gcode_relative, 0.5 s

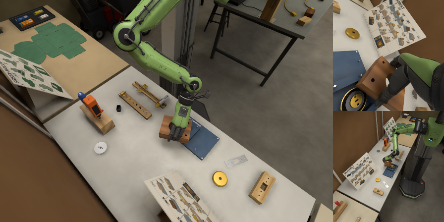R 197 -474 117, -19 -9 -98, 40 -92 1, 96, tips 19 -13 123, 22 100 125, 3 99 125, -13 115 119. Base. Camera 355 -794 806, -31 45 -84, 82 58 1

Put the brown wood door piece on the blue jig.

G91 G1 X6.3 Y25.4 Z1.9 A0.0 B-0.5 C-12.7 S82.9
